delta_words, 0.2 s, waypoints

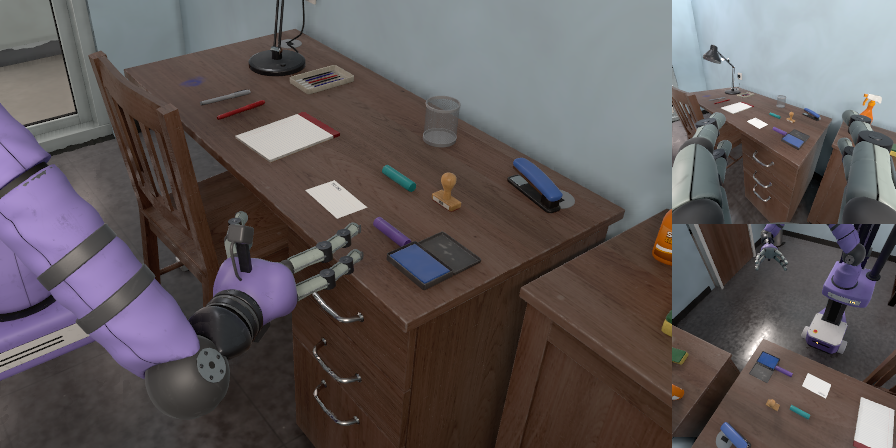R -46 503 667, 35 7 93, 93 -13 -34, 126, tips 18 -74 147, 18 74 147, -18 74 147, -18 -74 147. Camera 1159, 0 58 81, 100 -1 0

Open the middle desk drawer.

hold
